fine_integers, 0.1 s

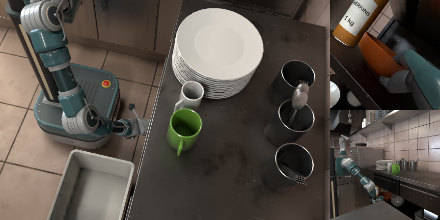R 524 -129 27, 56 31 -77, 66 39 64, 0, tips 17 47 122, 21 59 124, 4 60 124, -12 60 121, -28 72 109. Camera 505 -822 1485, -2 45 -89, 98 20 8
52415,-12911,2742,13304,23040,8264,0,1657,4672,12221,2071,5903,12398,438,6021,12445,-1181,6025,12081,-2761,7180,10884

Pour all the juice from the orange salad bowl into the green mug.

52307,-12841,2772,13383,23059,8319,0,2075,8059,9876,1941,3988,11543,471,4784,11879,-1157,5585,11936,-2732,7129,10892
